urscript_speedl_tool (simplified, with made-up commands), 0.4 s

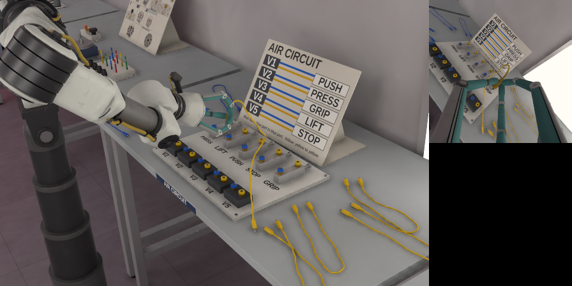R -12 632 1293, 55 48 68, 81 -13 -57, 5, tips 0 -12 199, 5 6 197, -4 6 197. Base. Camera 902, -3 48 88, 100 7 0

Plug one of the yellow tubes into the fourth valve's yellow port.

speedl(in_tool([-0.104, -0.129, 0.133, -0.42, 0.45, 0.11]), a=5)
rq_move(235)
set_thumb([0.000, 0.000, 0.000])
set_index([0.000, 0.000, 0.000])
set_middle([0.000, 0.000, 0.000])
set_base([0.000, 0.000, 0.000])
